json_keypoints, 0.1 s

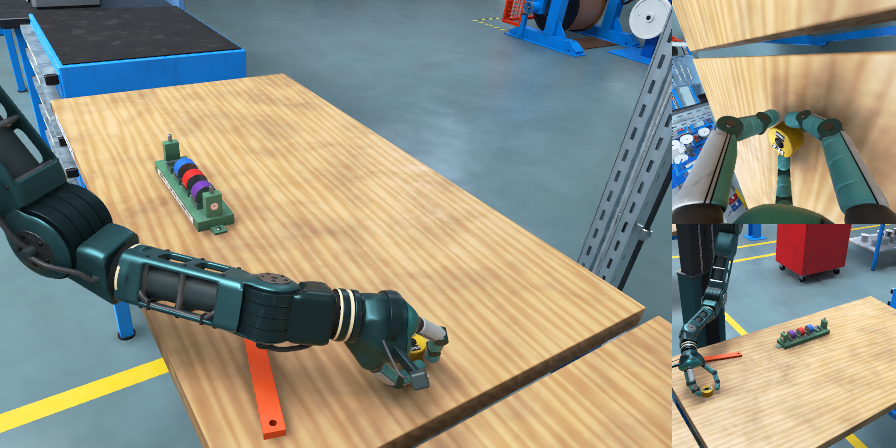R 371 -557 19, 59 -31 -74, -34 74 -58, 43, tips 0 -16 153, 8 5 152, -55 32 152. Base. Camera -137 -728 551, 72 45 -54, 56 -82 6
{"arm": {"points": [300.0, -519.8, 108.1, 381.8, -580.0, 37.1, 360.5, -533.7, 0.8], "thumb": [0.0, -15.7, 152.7], "index": [8.4, 4.8, 152.1], "middle": [-54.9, 31.7, 152.3]}, "base": [0.0, 0.0, 0.000]}

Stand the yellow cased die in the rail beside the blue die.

{"arm": {"points": [300.1, -519.7, 107.6, 379.8, -575.4, 33.0, 362.6, -538.1, 3.7], "thumb": [0.0, -10.7, 152.7], "index": [10.7, 6.5, 152.9], "middle": [-39.9, 22.7, 152.3]}, "base": [-0.1, 0.0, 0.000]}
